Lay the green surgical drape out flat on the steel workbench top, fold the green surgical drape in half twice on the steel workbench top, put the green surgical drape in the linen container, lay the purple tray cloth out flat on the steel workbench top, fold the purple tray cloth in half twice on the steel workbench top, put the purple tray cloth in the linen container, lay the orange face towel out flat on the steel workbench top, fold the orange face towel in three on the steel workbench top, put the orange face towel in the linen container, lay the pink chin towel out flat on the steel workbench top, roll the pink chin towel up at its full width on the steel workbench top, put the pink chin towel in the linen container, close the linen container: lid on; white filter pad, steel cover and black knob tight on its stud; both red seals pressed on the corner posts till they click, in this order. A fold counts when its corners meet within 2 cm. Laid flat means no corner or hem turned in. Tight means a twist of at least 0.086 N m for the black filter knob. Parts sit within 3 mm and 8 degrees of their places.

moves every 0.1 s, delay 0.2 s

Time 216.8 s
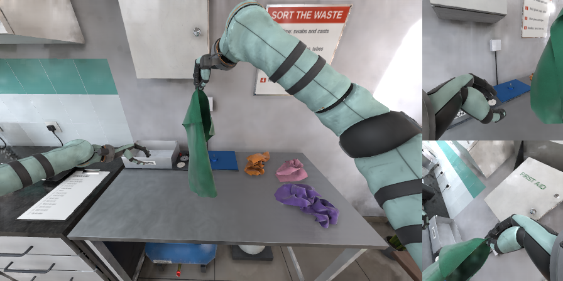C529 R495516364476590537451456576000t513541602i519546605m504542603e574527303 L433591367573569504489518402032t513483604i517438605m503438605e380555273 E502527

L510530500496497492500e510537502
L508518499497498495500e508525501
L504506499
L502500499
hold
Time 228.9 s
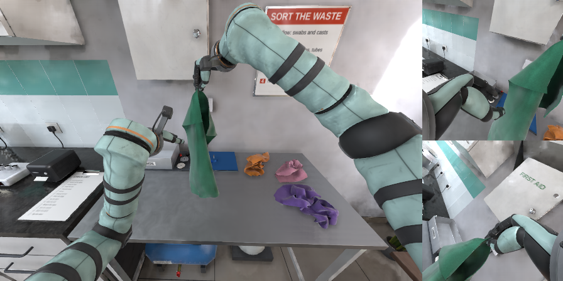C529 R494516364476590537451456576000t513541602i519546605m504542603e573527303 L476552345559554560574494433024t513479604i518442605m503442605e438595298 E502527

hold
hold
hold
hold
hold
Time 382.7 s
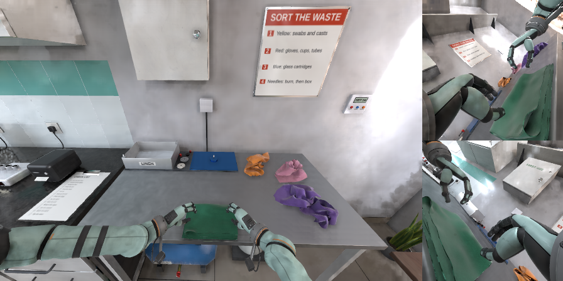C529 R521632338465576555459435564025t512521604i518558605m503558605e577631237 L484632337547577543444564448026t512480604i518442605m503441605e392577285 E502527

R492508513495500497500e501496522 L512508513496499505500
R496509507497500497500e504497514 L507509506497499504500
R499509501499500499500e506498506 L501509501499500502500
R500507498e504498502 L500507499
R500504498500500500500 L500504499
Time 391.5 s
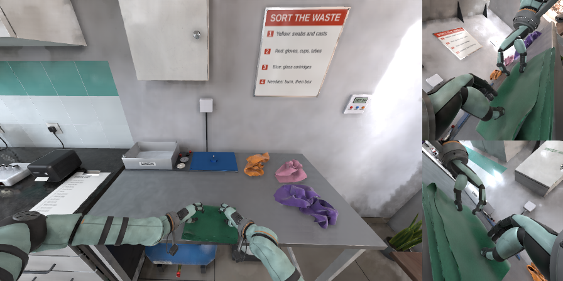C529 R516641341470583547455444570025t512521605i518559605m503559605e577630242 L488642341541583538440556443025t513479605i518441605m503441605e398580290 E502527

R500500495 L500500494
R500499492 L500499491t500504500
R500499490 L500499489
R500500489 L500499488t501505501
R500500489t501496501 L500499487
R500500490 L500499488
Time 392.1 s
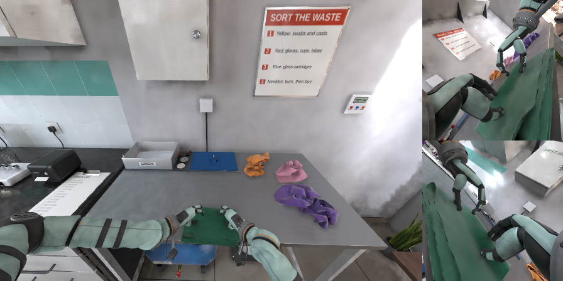C529 R516641338470583547455444570026t512521604i518559605m503559605e578631239 L488642338541583538440556443025t512479604i518441605m503441605e398580289 E502527

R500499491t501495501 L500500489t501504501
R500500493 L501500491
R500500495 L501500494t501505501
R500500497
Rt500495501 Lt502505501
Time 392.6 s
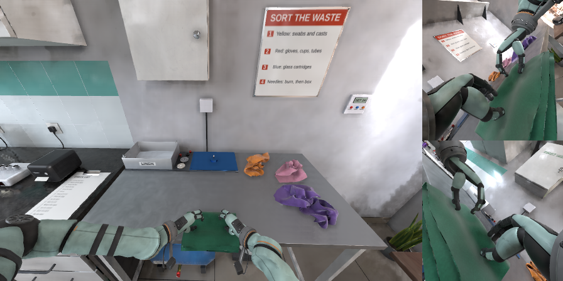C529 R516641334470583547455444570026t513521604i518559605m503559605e577631235 L488642332541583539440556443025t512479604i518441605m503441605e396580288 E502527

hold
hold
Lt501506500
hold
hold
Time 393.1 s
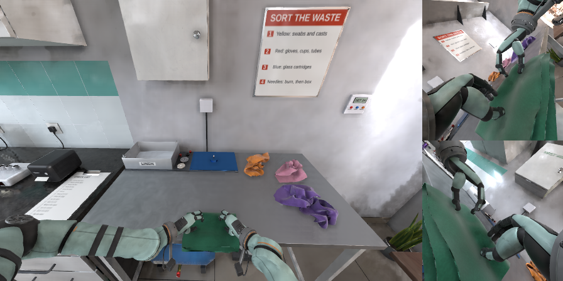C529 R516641334470583547455444570026t513521605i518559605m503559605e577631235 L488642332541583539440556443025t513479605i518441605m503441605e396580288 E502527

Lt501506501
hold
R501498499t500493500 L500497499t501507501
R501494498501500501500 L499493499501500499500
R501489497502500502500t500492500i500502500m500502500 L498488498502501498500t501507501i500498500m500498500
R502484494503500502500t500497500 L497483496502501497500t500503500
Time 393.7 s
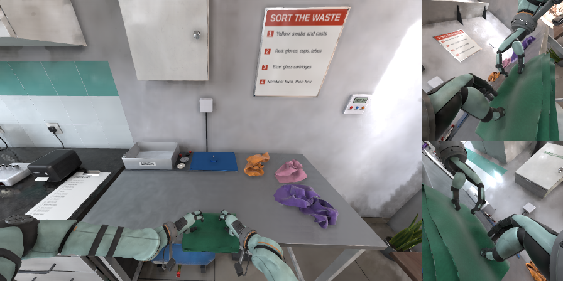C529 R516641333470583547455444570027t513520605i518559605m503559605e578631235 L488641332541583538440556443027t513481604i518441605m503441605e396580288 E502527

R504485488505500503500i500504500m500504500 L496484491503500496500t499500500i500496500m500496500
R506491481506500504500t500502500 L494490484504500495500t499498499
R508495473506500504500t500499500i500505500m500505500 L493494475505500495500t499501499i500495500m500495500
R509497466506500504500t500499500 L491497467505500495500
R509499465506500504500t500496500i500505500m500505500 L490498465506500494500t500504500i500495500m500495500
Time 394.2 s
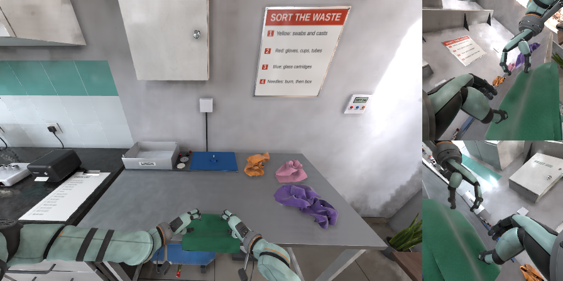C529 R518635328466578553458437566036t513514605i518562605m503562605e580631228 L486635328546578542443562446036t513486605i518438605m503438605e391579282 E502527

R509501470506500504500m500504500 L491500469506500494500t500504500i500496500m500496500
R508507476506500504500t500496500i500504500m500504500 L490507475505500494500t500505500i500495500m500495500
R507517481506500504500t500494500i500506500m500506500 L489517481505500495500t500506500i500494500m500494500
R505523487506500504500t500496500i500504500m500504500 L491523487504500495500t500504500i500496500m500496500
R503522493505499503500t500493500i500507500m500507500 L495522492503501496500t500507500i500494500m500493500
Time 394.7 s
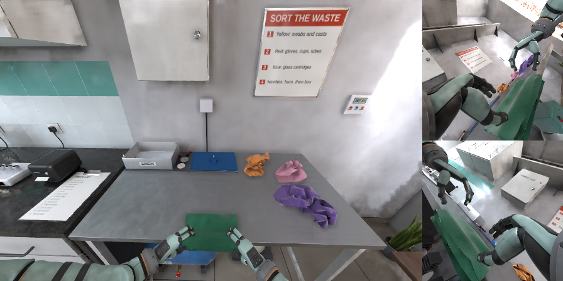C529 R522635313460569561463427558045t513511605i518568605m503569605e587627211 L481636312553568550450573453046t513490604i518431605m503431605e384586269 E502527

R502518499t500496500i500503500m500503500 L499518499502501498500t500504500i500497500m500497500
R499514504501500501500t500493500i500507500m500506500 L503514505501500499500t500507500i500494500m500494500
R497510507i500504500 L505510507t500503500i500497500m500497500
R497505508t500495500i500505500m500505500 L505505506t500505500i500495500m500495500
R499502505 L504502505t500503500
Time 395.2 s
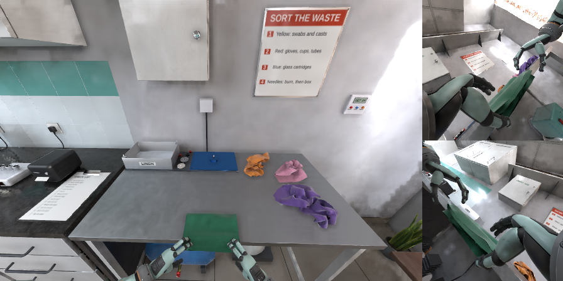C529 R523646310457562566467422552060t513503605i518576605m503576605e591625210 L479647310558562553454578458061t513497604i518424606m503424605e386594265 E502527

hold
hold
hold
R500500501502500501500t500497500i499502500m500503500 L501499500502500498500t500502500i500498500m500497500
R499501502504500503500t500496500i499504500m500504500 L502501502504500496500i500497500
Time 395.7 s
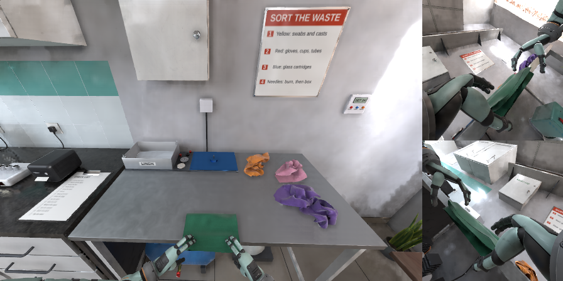C529 R523648312457562566467422552070t512498605i518581605m503580605e590626212 L480649312558562553455578457070t513502604i518419606m503419605e388596266 E502527

R499501504505500503500t500496500i500504500m500505500 L504502505504500496500t500504500i500496500m500495500
R498501507505500503500 L506501507504500496500i500497500
R497500511504500502500t500499500i500501500 L508499510503500497500
R496499514 L509498513t500501500
R496499514 L507499513
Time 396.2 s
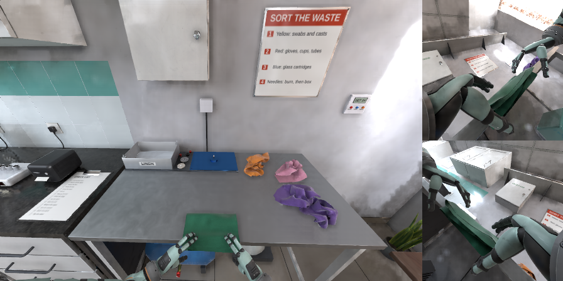C529 R522649315454555570471416546079t512494605i518585605m503586605e589627215 L482650315562555557460584463079t513506604i518414605m503415605e391599267 E502527

R497499511t500502500i500498500m501498500 L506499511t500498500i500501500m500503500
R498498507t500503501i500499500m501499500 L504498507t500496501i499500500m500501500
R499497502t500508502i500496501m500497500 L502497502t500491502i500503501m500503501
R501494498t500504500i500497500m500496500 L500494498t500496500i500503500m500504500
R503491495t500505500i500493500m500493500 L498491496t500494500i500507500m500508500e495494501
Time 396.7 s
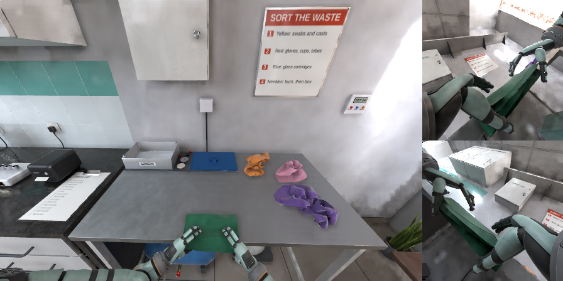C529 R520649321454554570471416546077t512495605i518584606m504585605e587629221 L485649321562554557460584463077t513505605i518415605m503416605e394600270 E502527

R503490495t500506499i500491499m500489500 L497491495t500493499i500508499m500511500
R503491495t500507499i500491499m500488500 L496491496t500492499i500509499m500512500
R503491495t500508499i500490500m500488500 L497490496t500492500i500510500m500512500
R502491495t500509500i500488500m500488500 L498491495t500491500i500512500m500512500
R502493496t500510500i500489500m500495500 L498494496t500490500i500512500m500505500
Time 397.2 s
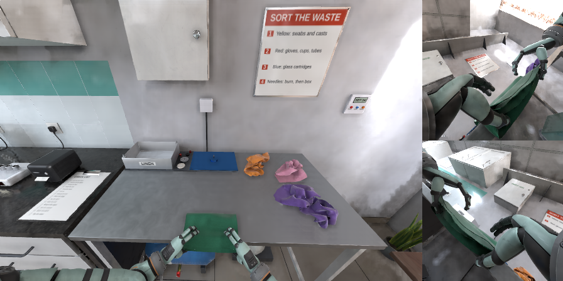C529 R521645319454554570471416546054t513505605i517573605m504572605e588628219 L484645319562554557460584463053t513494605i518426605m503429606e392598270 E502527

R502495497t500509500i500495500m500495500 L498495498i500505500m500505500
Rt500503500i500497500m500497500 Lt500498500i500504500
Rt500503500 L500498499m500501500
Rt500503499i500496499m500498499 Lt500495499i500506499m500503499
Rt500502500i500499500m500499500 Lt500497500i500501500m500501500
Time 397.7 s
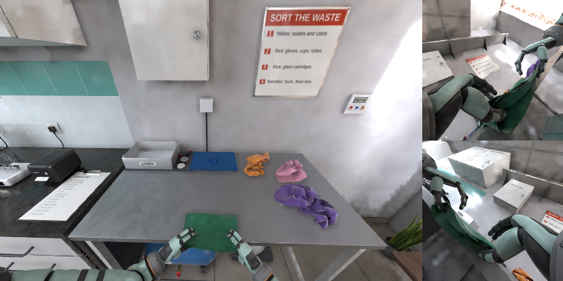C529 R522643318454554570471416546033t513516605i517561605m504562605e589627217 L483643318562554557460584463033t513485605i518439606m503438606e390596269 E502527

hold
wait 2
Rt500501500i500499500 L499498497t500501500i500498500m500499500
R501499499t500503500i500497500m500497500 L497497493t500502500m500498500
R501500498t500505499m500498499 L494497490501500499500t500504500i500496500m500496500
R501500497t500503500m500498500 L493497488502500498500t500502500i500499500m500499500
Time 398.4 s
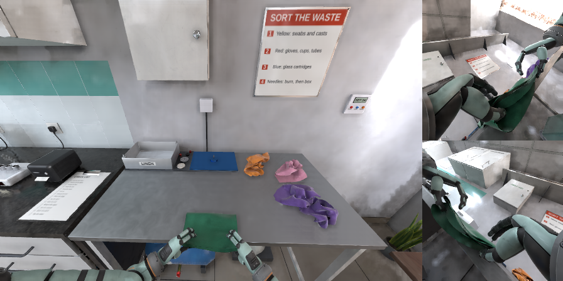C529 R522643318454554570471416546030t513518605i517560605m504561605e589627217 L482643317562554557460584463030t513482605i518439606m503439606e389596268 E502527

R501500498t500503500i500498500m500499500 L493498488502500498500t500505500i500495500m500496500
R501500498t500507499i500496499m500498500 L494498490t500501500i500499500m500499500
R501500498t500504500i500496500m500496500 L497498494501500498500t500507500i500493500m500493500
R501500498i500498500m500499500 L499499496501500498500t500501500i500499500m500499500
R501500499t501506498i500496499m500497499 L500502498502500499500t500506500i500494500m500494500
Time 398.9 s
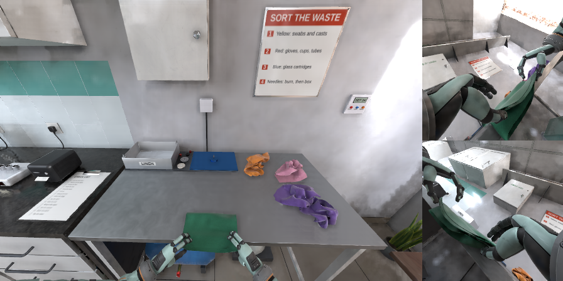C529 R522643317454554571471416546020t513524604i517555605m504557605e590627217 L479642312563551558463586465039t513486605i518435606m503435606e387596265 E502527

R501500499t500503500i500497500m500496500 L501504499502500499500t500501500i500499500m500499500
R501500498t500503500i500496500 L502507499501500499500t500507500i500493500m500493500
Rm500496501 L502510499501500499500t500502500i500498500m500498500
Rt500503500i500496500m500495500 L502512500501500498500t500507500i500493500m500493500
R501500499i500496500m500495500 L502513500t500504500i500497500m500497500
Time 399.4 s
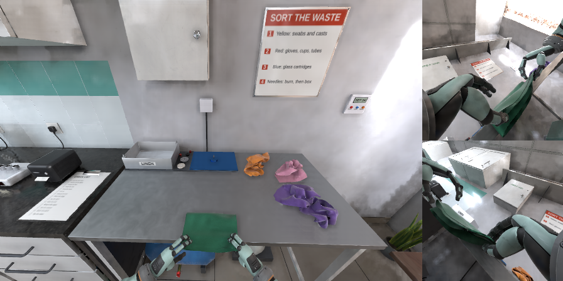C529 R522644317454554570471416546011t513528604i517551605m504553605e590627217 L479645312564548559465588467049t513491605i518430606m503430606e388598264 E502527

Rt500504500i500496500m500494499 L503511499501500499500t500509500i500492500m500492500
Ri500495500m500494500 L502507499t500512499i500489499m500488499
Rt500505500i500494500m500494500 L501503500t500513498m500487499
Rt500506499i500493499m500494499 Li500493499
Rt500502499i500492498m500492498 Li500495499
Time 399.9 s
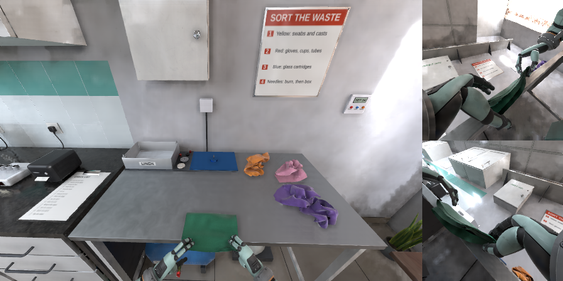C529 R523644317454554570471416546006t513529605i517548606m504548606e590627216 L480651312566545560467589469070t513502605i518419606m503420606e392603264 E502527

Rt500508498i500494498m500495498
Rt501516495i499490496m500493496
Rt502523492i498487494m501492495
Rt502524491i498485494
hold
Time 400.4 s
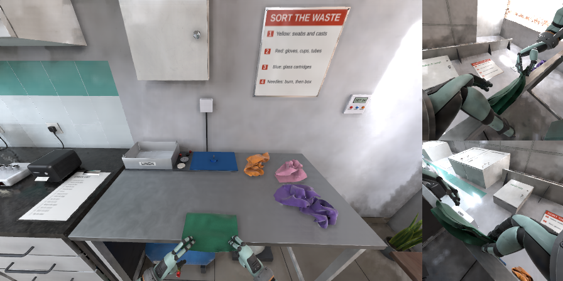C529 R523644317454554571471416545004t513528606i518545606m503545606e590627217 L480652312566546560467589469081t513510603i518410604m503411605e393603264 E502527

hold
Ri498486494
R500501499m499491496
L500499500
hold
hold
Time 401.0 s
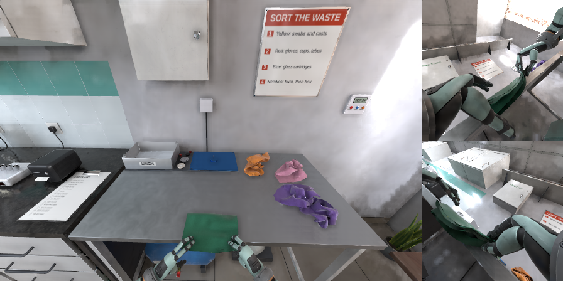C529 R523644317454554571471416545003t514529606i520544606m503545606e590627217 L480652312565546560467589469081t513510603i518411604m503411605e393603264 E502527

hold
R501501499499500500500m502491496
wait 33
L501498500
L503498505e503499506
L506499510e506499509
R500501500 L509499515e509501510
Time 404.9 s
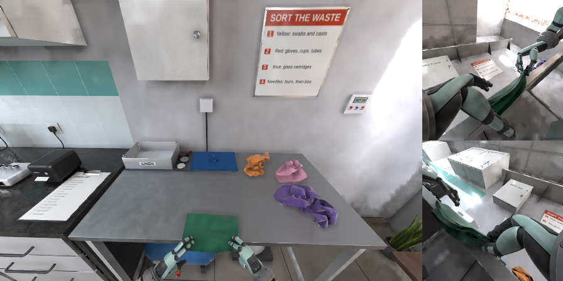C529 R523644317454554571472416545003t514529606i520544606m504545606e590627217 L481652313566545560467589469081t513510603i518411604m503411605e393603265 E502527

L510498519e510501512
L509498518
L508498516
L506497512
L504496509t500499500i500501500
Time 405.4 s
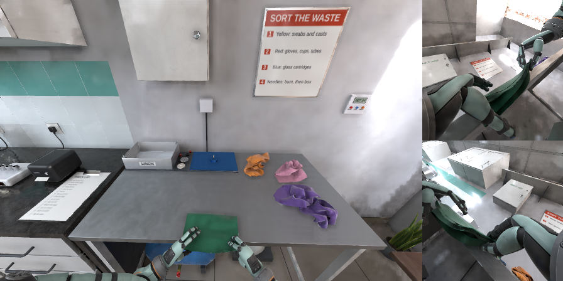C529 R523644317454554571472416546003t514529606i520543606m504545606e590627217 L485652322566545560467589469081t513510603i518411604m503411605e398604271 E502527

L503497505
L501496502t500496502i500502501m501504501
L499494498i500503501
L497492495t500493501i500506501
L496493494i500506501m500505500
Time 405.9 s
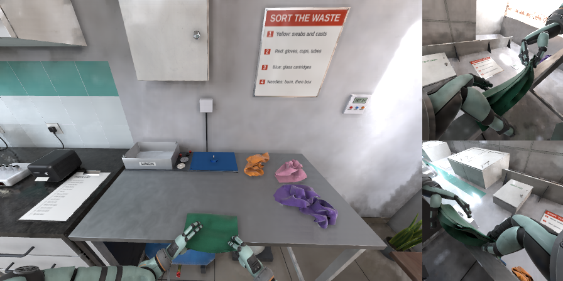C529 R523644317454554571472416546003t514529606i520543606m504545606e590627217 L486650325565546560467589469081t513509604i518413605m504414605e399603272 E502527

L496495492t500495500i500505500
L496496492t500496500i500504500m500504500
L496495492t500494500i500506500m500506500
L497493492499500502500t500494500i500510500m500511500
L497491492497500503500t500494500i500506500m500512500
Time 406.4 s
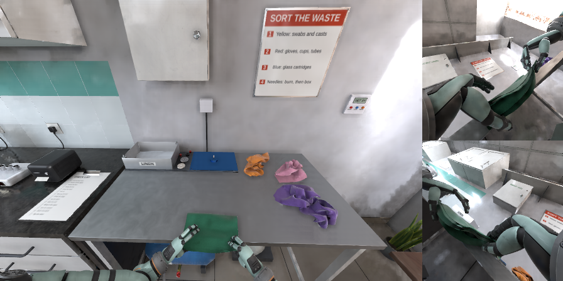C529 R523644317454554571472416546003t514529606i520543606m504545606e590627217 L484648321565546560467589469069t513501605i518421606m504419605e396602270 E502527

L498491494496500503500t500490500i500509500m500512500
L498491496497500504500t500489500i500511500m500512500
L499493498498500503500t500489500i500511500m500505500
L500495499498500502500t500495500i500505500m500505500
L501497500t500497500i500503500
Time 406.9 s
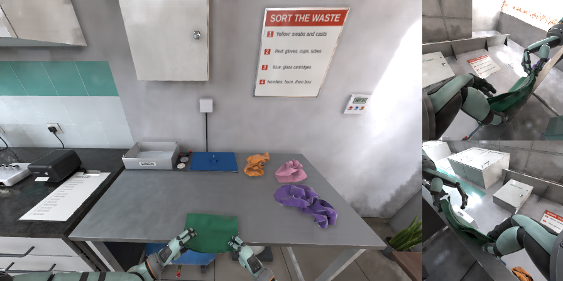C529 R523644317454554571472416545003t514529606i520543606m504545606e590627217 L483644318562553558461585464041t513489605i518435606m504436606e391598268 E502527

Lt500497500
Lt500497499i500505499m500502499
Lt500499500i500501500m500501500
Lt500499500
Li500498500
hold
Lt500498500i500501500m500502500
Lt500497500i500503500
L500499499499500502500t500492499i500506499m500503499
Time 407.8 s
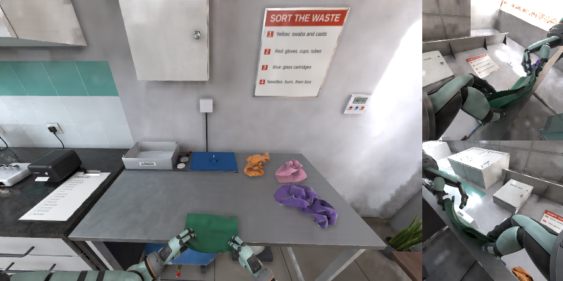C529 R523644317454554571472416546003t514529606i520543606m504545606e590627217 L483644318562554557461584463030t513482605i518440605m504440606e390597269 E502527

L499500498498500503500t500496500i500504500m500504500
L499501498497501503500t500494500i500505500m500507500
L499501498t500494500m500505500
L499501498t500496500i500505500m500505500
L498500499t499496500i500505500m500505500
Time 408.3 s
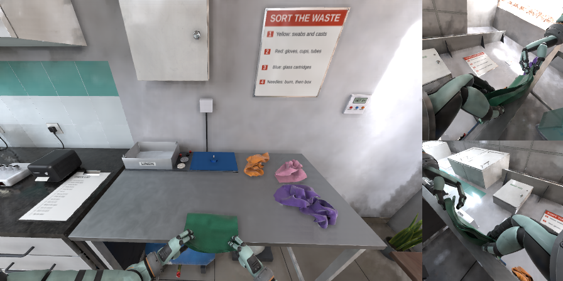C529 R523644317454554571472416546003t514529606i520543606m504545606e590627217 L482644318560559555457581460016t513475604i518446605m504447605e389595269 E502527

L499499499t499496500i500505500m500505500
L500499499i500505500m500505500
Lt500495500i500506500m500506500
Lt500495500i500506500m500506500
Lt501494499i500507499m500506499
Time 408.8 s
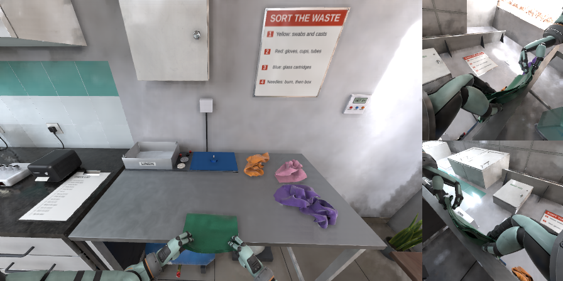C529 R523644317454554571472416546003t514529606i520543606m504545606e590627217 L481645317560558555457581460006t512471605i518452606m504453606e389595268 E502527

Lt501496499i500508498m500507499
Lt501496499i500508498
Lt501488496i499507497m500505497
Lt502479494i498511496m500506496
Lt502474491i498513494m500508495
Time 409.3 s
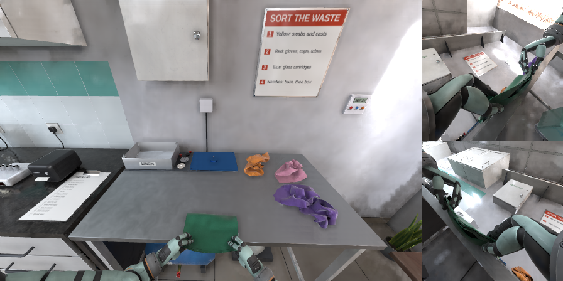C529 R523644317454554571472416545003t514529606i520543606m504545606e590627217 L481645317560558555457581460004t512474606i519457606m504456607e389595268 E502527

hold
hold
hold
hold
R500494502497500498500 L500494502498499502500
R500487505494500496500 L500487506497499504500e496487507
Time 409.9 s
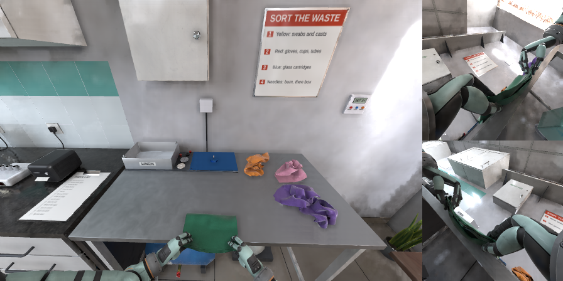C529 R523644317454554571472416545003t514529606i520543606m504545606e590627217 L482645317560558555457581460002t510471605i514456606m502456606e389595268 E502527

R500478510491500494500 L500478511495500506500
R500470514489500493500 L501471514493500507500
R501467516489500493500 L501469516493499507500
R501467517491500493500 L501469517493497507500
R501469519492500494500 L502469519493496507500
